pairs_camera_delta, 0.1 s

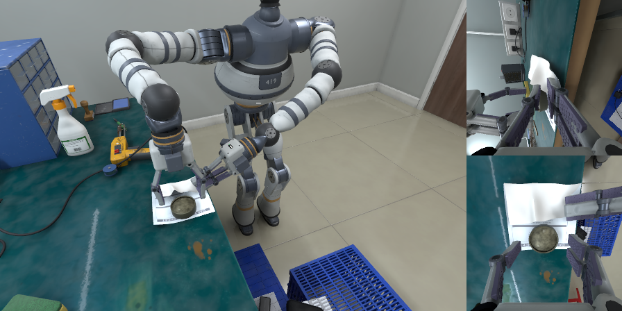R -124 92 605, 5 83 55, 95 -22 24, 83. L -91 71 683, -81 56 -15, 33 66 68, 13. Camera 480, -4 -81 -59

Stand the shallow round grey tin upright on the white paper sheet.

R: position x=+1 y=+18 z=+13 grip=-9 | L: position x=+0 y=+1 z=+0 rotation rx=+0.0 ry=+0.1 rz=-0.1 grip=+1
